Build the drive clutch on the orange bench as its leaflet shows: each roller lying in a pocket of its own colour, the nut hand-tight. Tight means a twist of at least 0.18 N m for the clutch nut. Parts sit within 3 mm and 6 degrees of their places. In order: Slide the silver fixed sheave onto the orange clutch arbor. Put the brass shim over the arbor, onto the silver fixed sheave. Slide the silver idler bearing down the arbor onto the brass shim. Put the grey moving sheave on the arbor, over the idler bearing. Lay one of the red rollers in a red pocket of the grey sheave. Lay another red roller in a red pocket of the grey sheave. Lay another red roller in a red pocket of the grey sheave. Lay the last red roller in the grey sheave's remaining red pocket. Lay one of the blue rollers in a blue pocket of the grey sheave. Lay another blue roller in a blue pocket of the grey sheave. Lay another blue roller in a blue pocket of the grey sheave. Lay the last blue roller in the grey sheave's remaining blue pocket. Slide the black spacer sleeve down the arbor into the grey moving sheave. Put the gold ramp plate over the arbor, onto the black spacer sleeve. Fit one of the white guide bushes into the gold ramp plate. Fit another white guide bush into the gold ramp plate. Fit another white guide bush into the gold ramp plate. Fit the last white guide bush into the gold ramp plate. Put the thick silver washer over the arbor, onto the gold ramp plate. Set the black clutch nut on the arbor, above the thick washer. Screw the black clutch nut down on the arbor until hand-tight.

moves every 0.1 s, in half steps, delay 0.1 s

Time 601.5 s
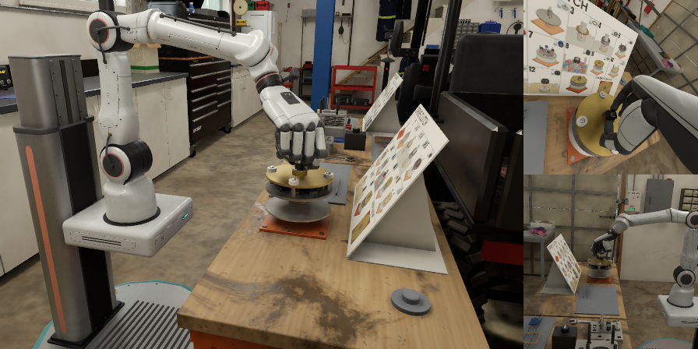C519 R520571469501600502566501425014t525541654i524592657m509561606r486557594l469555585e396496522

R499498498501474497500i500499499
R498498501501474497500
R498498501502474499500
R498498501500474500500
R499500498499482498500i501498499
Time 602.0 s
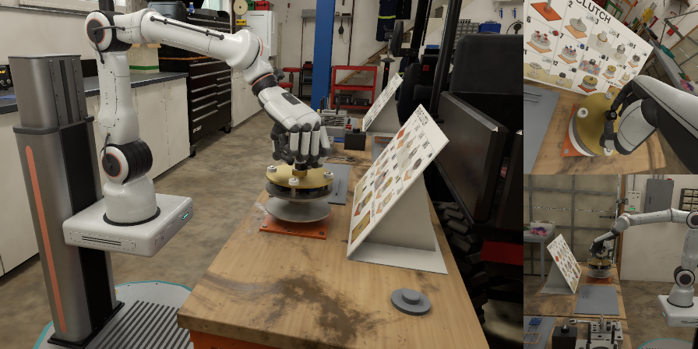C519 R520570469500600502585501447015t525541654i524593657m509562606r486557594l469555585e395496523

Ri501497499
R497498499502500499500i500498500
Ri500498500
hold
hold
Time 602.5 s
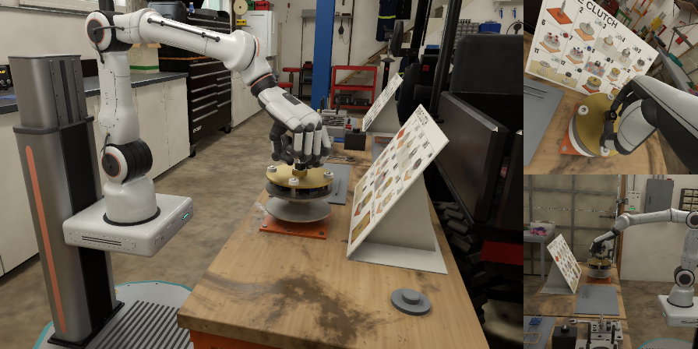C519 R520570469501600503589501454014t525541654i525592656m509561606r486557594l469555585e395496523

hold
Rt500504501i500499500
Rt500504500
Rt500504500i499500500
Rt500503500
hold
Ri500499500
Rt499498500
Rt500499499i501497499m500500499r500500499l501501499
Rt500500499m500500495r500500496l501501497
Rt500502499i500496498l501501496
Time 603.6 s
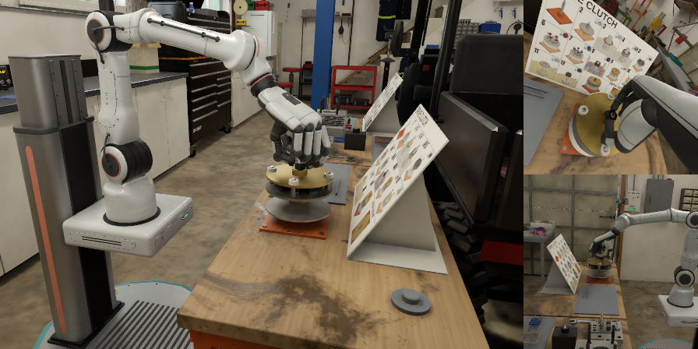C519 R520570469501600503589501454011t524545655i524593657m509562606r486557594l470555584e395496523

Rt500502499i500496498m500500495r500500496
Rt500503499i500496498m500500495r500500496l501501496
Ri501495498r500500496
R498498501t501503499m500500496r500501496l500501497
Rt501504498i501494498m500500496r500501496l500501497
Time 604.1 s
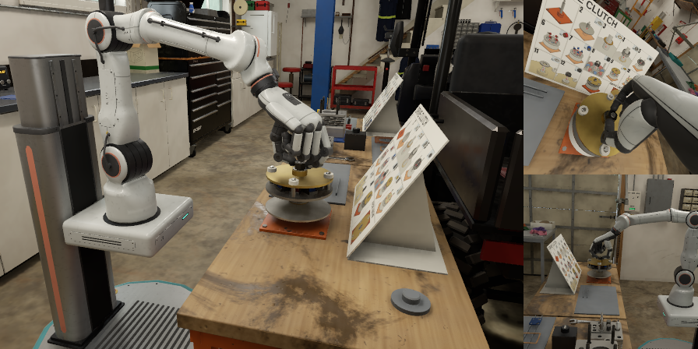C519 R520571469500600503589501454009t524547654i524592656m509562597r486557587l470557578e396496523

Rm500500496r500501496l500501497
Ri501494498m500500496r500501496l500501497
Rt500504499m500501496l500501497
Rr499502498
R500498500i501494498m500502498r499502498
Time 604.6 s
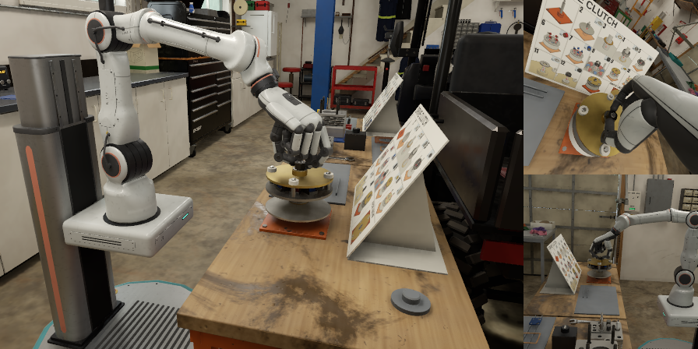C519 R520571469501600503589501454008t525547653i525591656m509562591r486558582l469559574e396496523

hold
Ri501494498r500502499
Rt501505498i501494498
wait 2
R497498499500504500500
R497498499500516500500
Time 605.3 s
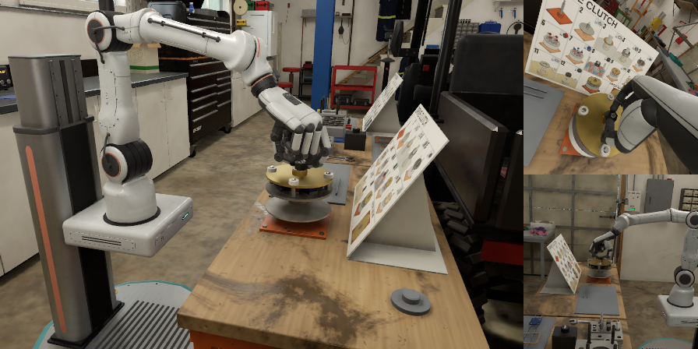C519 R520571469501600503589501454009t525547654i525590656m509564589r486561580l469559572e396496523

R498498501500526500500
R497498499500528500500
R497500499500528500500
R500500500498528501500
R500500500498528501500
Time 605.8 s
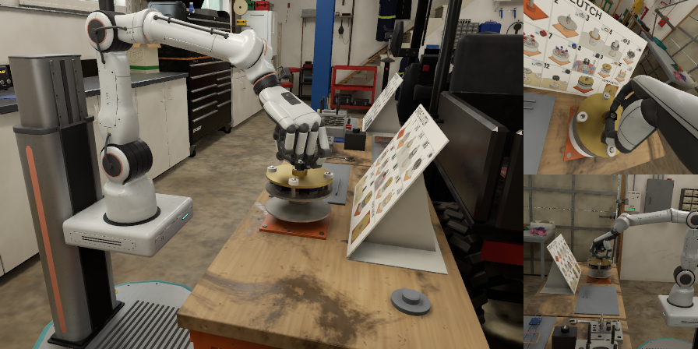C519 R521571469501600503576501434008t525547654i525590656m509564589r486561580l469559572e396496523

R498498501500528500500
R497498499500532500500
R500500500500536500500
R500500500500540500500i500495498
R500498500499540503500
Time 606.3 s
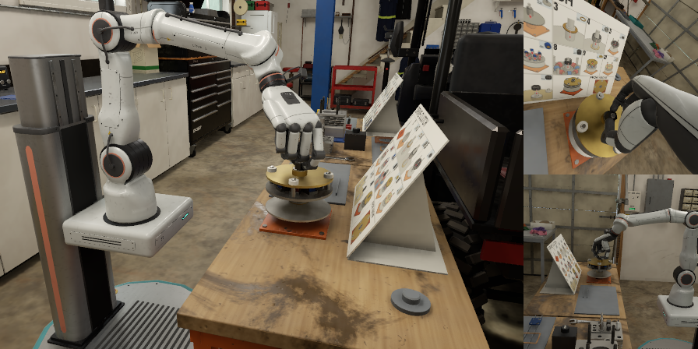C519 R521571469503600502555501417007t524548653i525589656m509564589r486561580l469559572e399496521

R500500500499540503500t501505499
R502500499501540502500
R500500500501538502500
R500500500501536502500
R502502499501536502500
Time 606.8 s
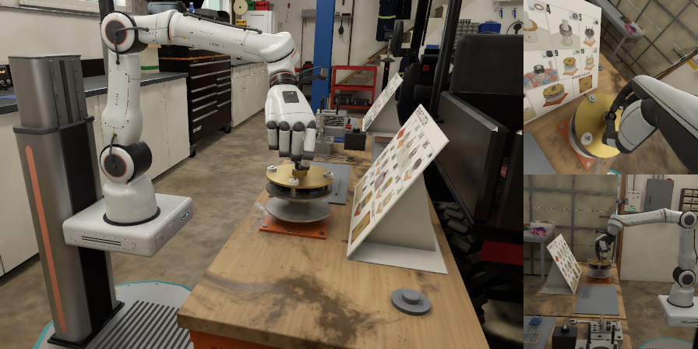C519 R521570469504600501517500401008t522547654i525589656m509564589r486561580l469559572e407496520

R500502500501536502500t505507497
R498500501502536504500
R498500501502536504500
R502502499501536502500
R500502500501534502500
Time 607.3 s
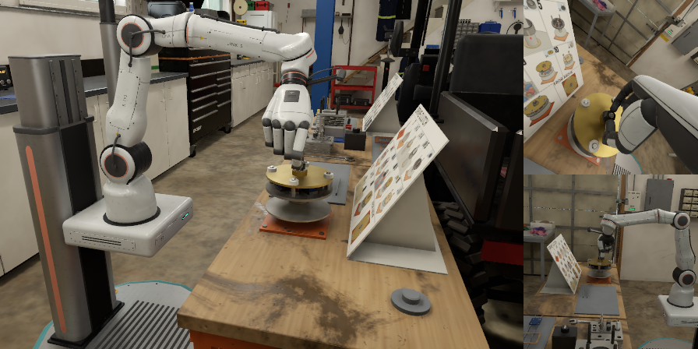C519 R521570469504600500483501402009t521546654i525589656m509564589r486561580l469559572e417498519

R497500499502534504500
R499500498502534504500
R499502498501536502500
R499502498501536502500
R497502499503532501500
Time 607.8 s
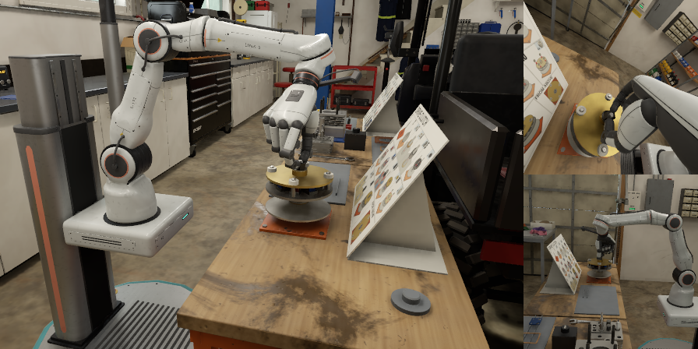C519 R522570469504600498451500413008t525547654i525588655m509564589r486561580l469559572e428501517

R497502499503530501500
R497500499503530503500
R497500499503530503500
R499502498503530501500
R499502498501530502500
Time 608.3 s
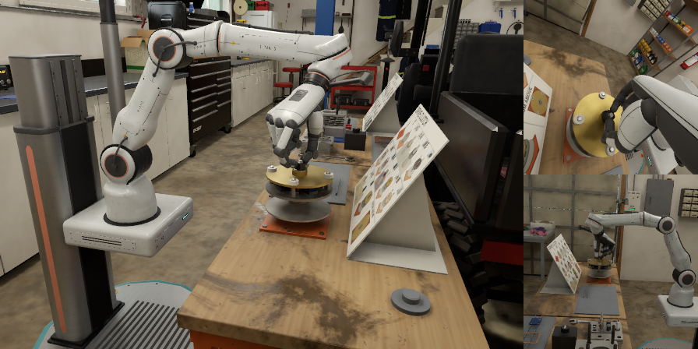C519 R522570469503600498430501429008t524547654i525588655m509564589r486561580l469559572e438506515

R497502499501530502500
R497502499503524501500
hold
hold
Ri500497500
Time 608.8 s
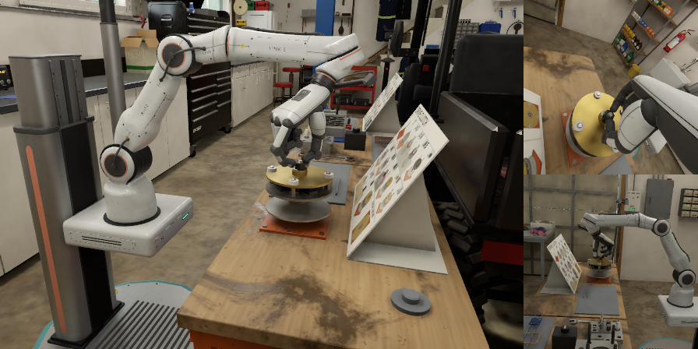C519 R522570469502600498416501446008t523547654i525588655m509564589r486561580l469559572e444509513

Rt502503499i500498500
Rt500499500i500500499
Ri500501499
Rt500498500i500502500
Ri500502500
Rt501499500
hold
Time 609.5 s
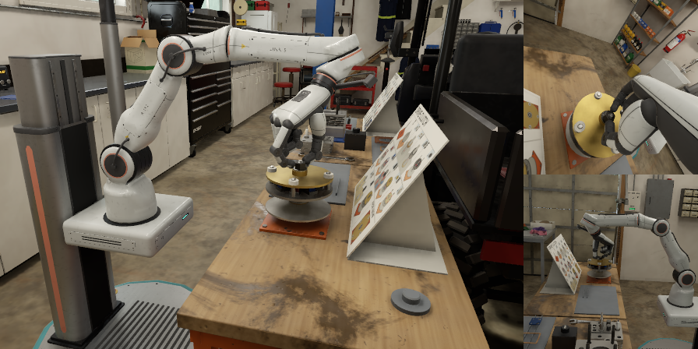C519 R522570469502600498416501446012t522544654i525590655m509564589r486561580l469559572e444510512

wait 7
Rt501501499
hold
hold
hold
Rt500494501i499505501m500499505r500498503l500499502
Rt500492501m500499508r500496505l500499505
Rm500499508r500497509l501496506
Rt500497500m500500509r500500506l501498507
Ri500501500m500499508r500500504l500500504
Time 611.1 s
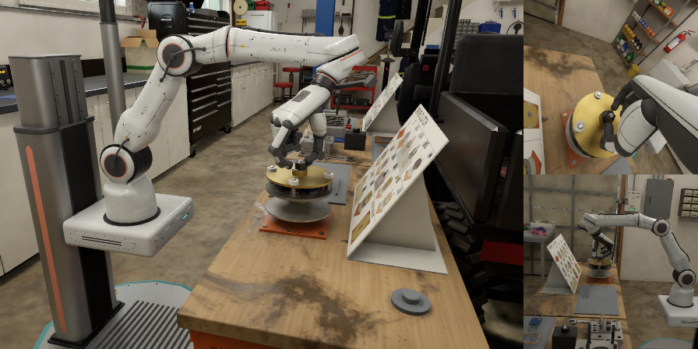C519 R522571469502600499416501446021t523537654i524595656m509563597r486557585l469557577e444510512

Rt501501500r500500503l500500505
R499498498500496500500m500500503r500500503l500500503
R499498498500488500500r500500503
R499498498500476500500r500500503l501500501
R499498498500468500500r500499502
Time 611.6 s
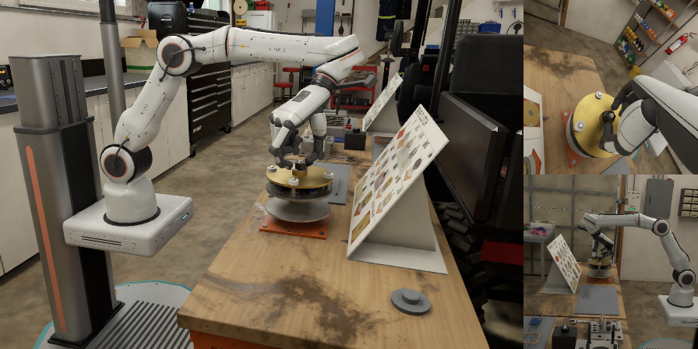C519 R522571469502600499417501444021t524537654i524596656m509562605r486558591l469556584e444509513

R498498496502464499500
R498496496502462499500
R498496496500462500500
R497496499500462500500
R497498499500464500500
